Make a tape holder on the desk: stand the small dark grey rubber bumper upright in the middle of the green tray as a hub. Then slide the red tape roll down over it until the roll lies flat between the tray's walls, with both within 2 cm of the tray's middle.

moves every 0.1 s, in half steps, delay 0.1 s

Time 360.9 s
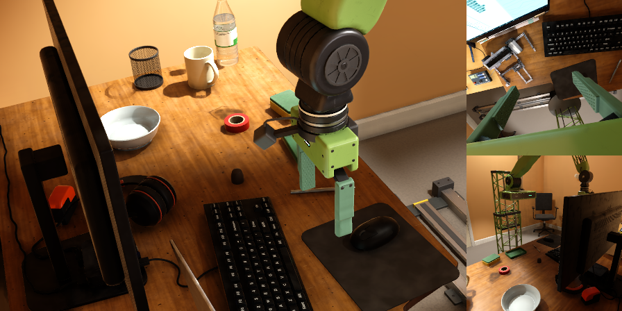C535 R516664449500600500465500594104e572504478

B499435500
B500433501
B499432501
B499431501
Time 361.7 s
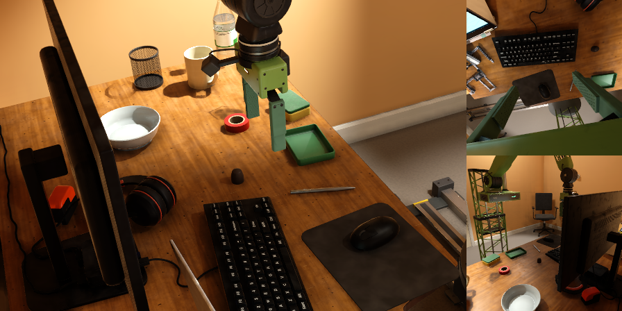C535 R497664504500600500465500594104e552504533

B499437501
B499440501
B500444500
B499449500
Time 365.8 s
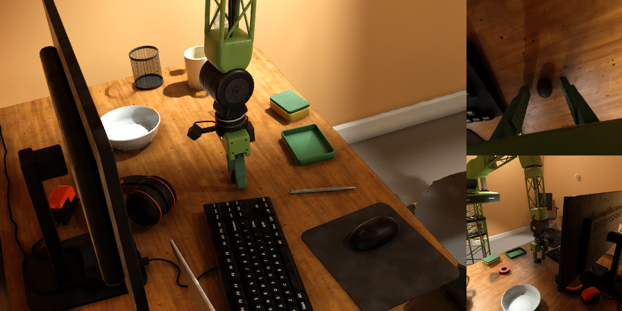C535 R481735556500600500474500596056e508560569

R500500500
hold
R500500500500500500461
hold
hold
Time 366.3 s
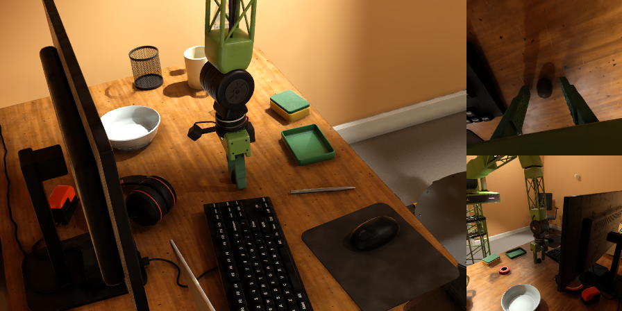C535 R481735556500600500474500596046e508560569

hold
hold
hold
R500496500
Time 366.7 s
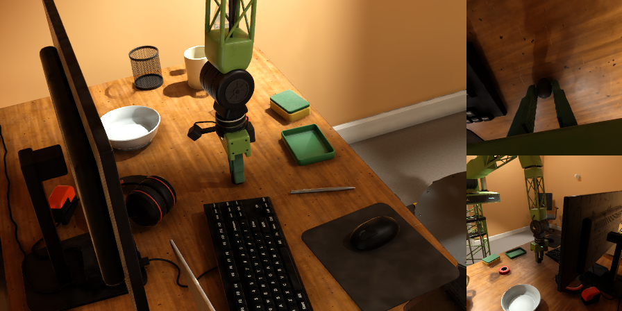C535 R481735556500600500474500596027e508560569

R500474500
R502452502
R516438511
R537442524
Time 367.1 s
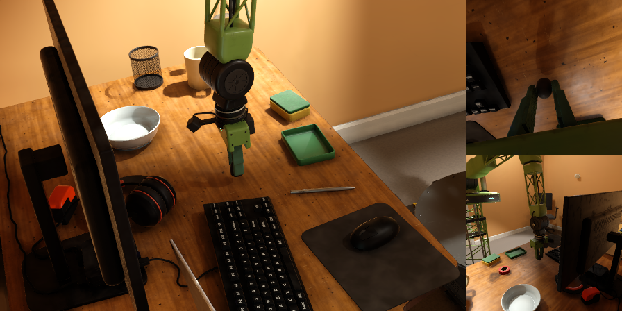C535 R483726557500600500474500596027e510551570

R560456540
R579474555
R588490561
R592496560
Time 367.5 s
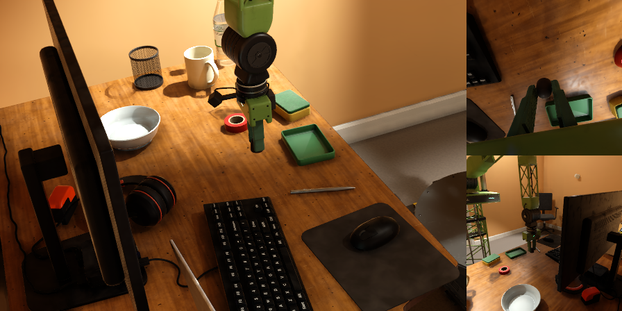C535 R498720567500600500474500596017e512542574

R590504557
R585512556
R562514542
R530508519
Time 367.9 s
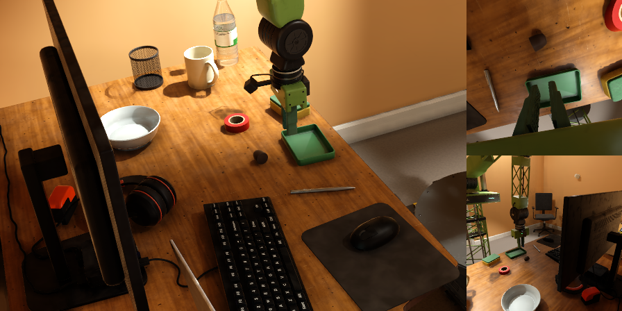C535 R515721578500600500474500596017e511543576

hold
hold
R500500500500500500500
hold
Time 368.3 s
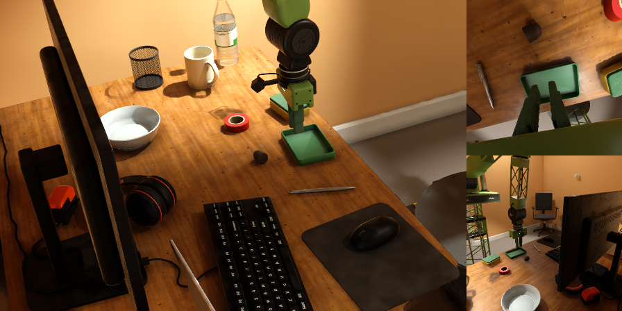C535 R516722579500600500474500596017e511543576

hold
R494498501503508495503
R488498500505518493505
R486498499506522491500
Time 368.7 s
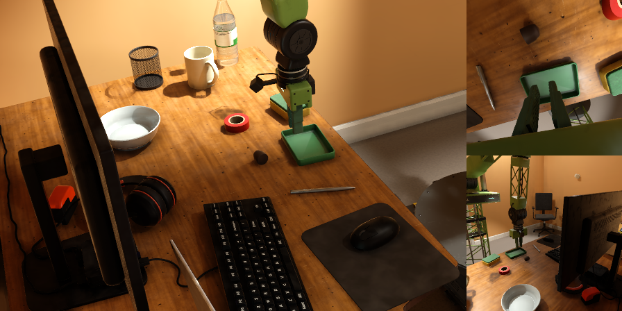C535 R515721579503600502480499598022e511543576

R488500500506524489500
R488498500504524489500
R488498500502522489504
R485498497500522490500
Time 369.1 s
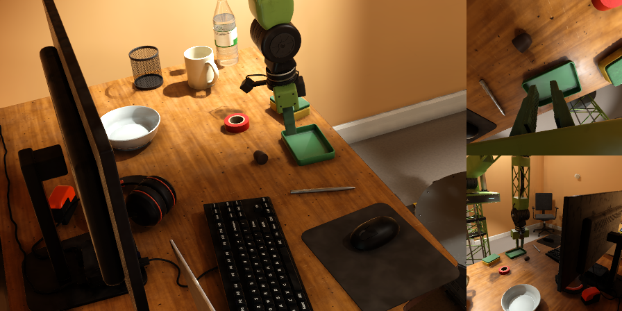C535 R512721579511599504497497600026e510543579

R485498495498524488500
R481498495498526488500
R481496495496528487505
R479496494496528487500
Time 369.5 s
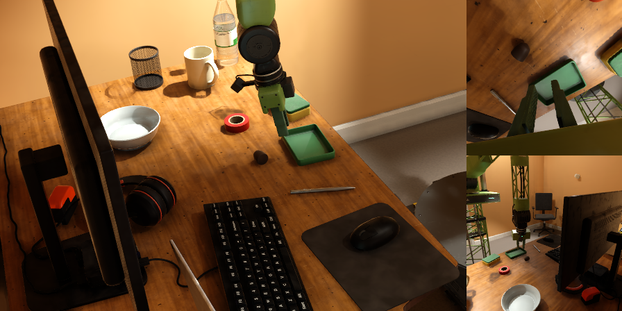C535 R509721578519598500513498599029e508543582

R479498494494528487500
R481498493491528485500
R481498493491528485505
R482498491489528486500
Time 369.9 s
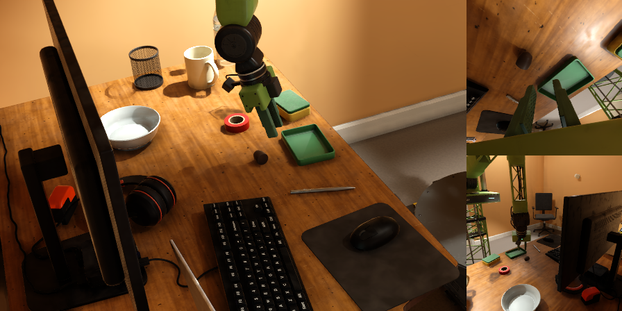C535 R504720576529595489536500593036e504546590

R482500491487528484500
R482500493487528484500
R482500491487528484504
R486500490485528482500
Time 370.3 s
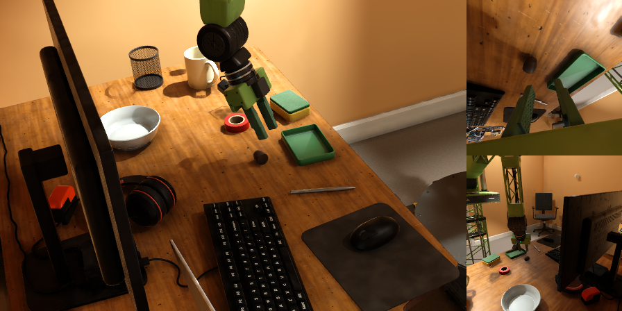C535 R501720574536590474555503584040e500550598

R486502490483528483503
R488502492483528483500
R488502492483528483500
R488504492483528483500
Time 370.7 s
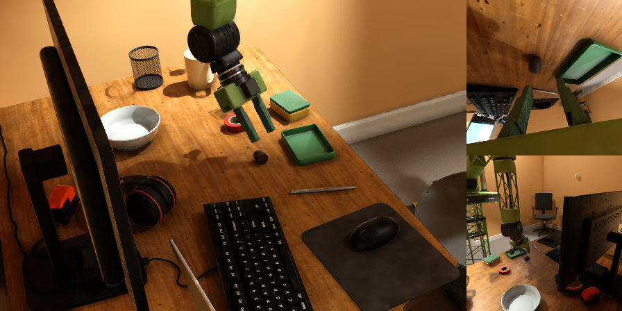C535 R498720572539580455571504570043e495556606

R492506491483528483504
R494504491481528483500
R495504493481528483503
R497506492481528483500
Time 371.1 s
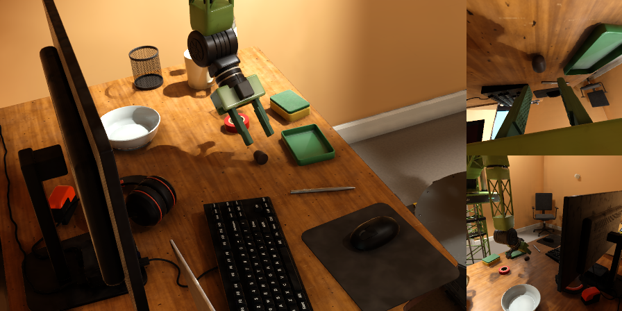C535 R496721570537568437585503553050e491564613

R497506492481526483500
R497502494486520488500
hold
hold
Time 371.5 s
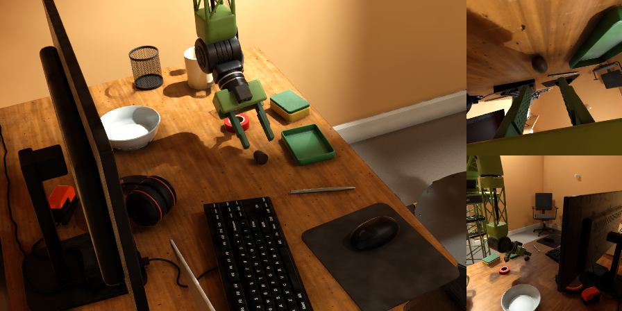C535 R496722569533559427591500541050e489570618

hold
R500522502500500500494
R502540502500500500490
R500546500
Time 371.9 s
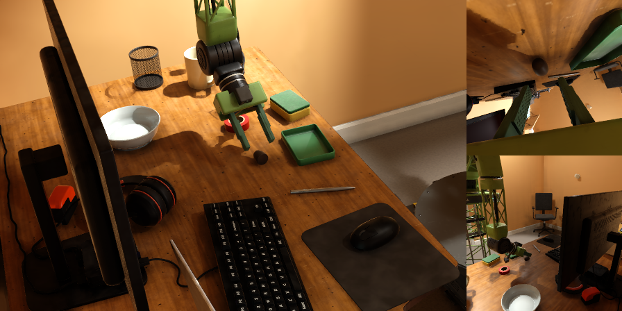C535 R496726570533559426591500541050e488574618

R500536500
R500528500
R500524500
hold
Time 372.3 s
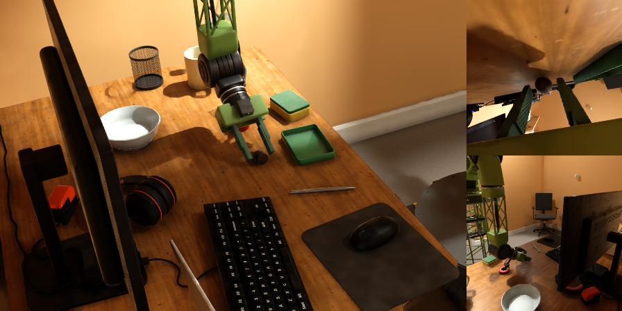C535 R496733569533559426591500541040e487580618

R500502500
R500500500
hold
hold
hold
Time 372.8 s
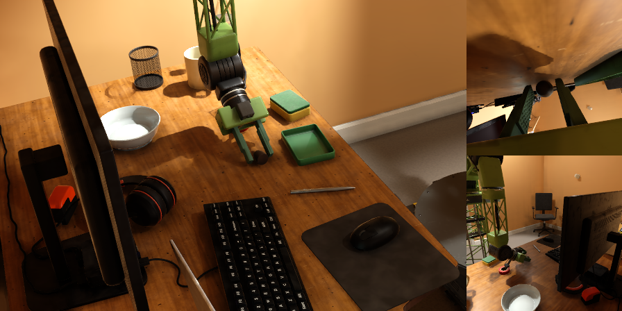C535 R496733569533559426591500541040e487581618

R500500500500500500477
hold
hold
hold
hold
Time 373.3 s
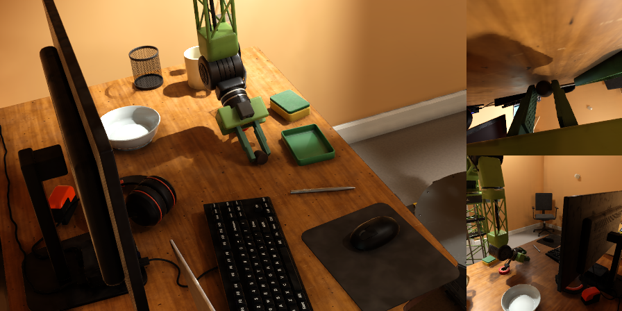C535 R496733569533559426591500541027e487581618

hold
R500490500
R500474500
R500462502505496503500
